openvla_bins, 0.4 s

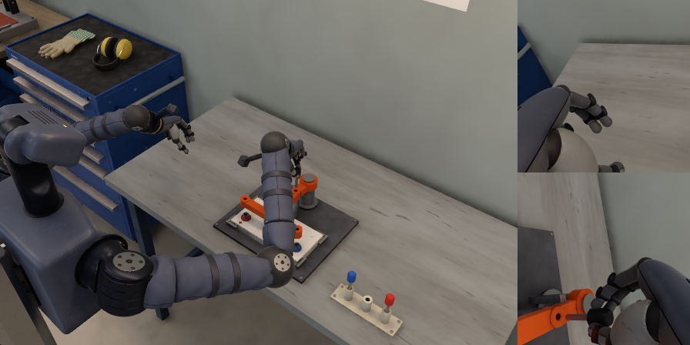R 108 -3 1489, 43 67 61, -3 -66 75, 14, tips 15 32 124, 24 60 125, 6 61 125, -10 43 56, -22 42 51. L -224 -90 1608, 46 70 54, -13 65 -74, 42, tips 15 -18 124, 23 -75 125, 6 -76 125, -10 -40 66, -21 -39 60. Base. Camera 1172, -1 -75 -66

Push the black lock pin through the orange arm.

128 143 140 129 127 128 1 128 128 128 128 128 128 128 128 128 128 128 128 128 128 128 128 128 128 128 128 128 112 128 128 128 128 128 128 128 128 128 128 128 128 128 128 128 128 128 128
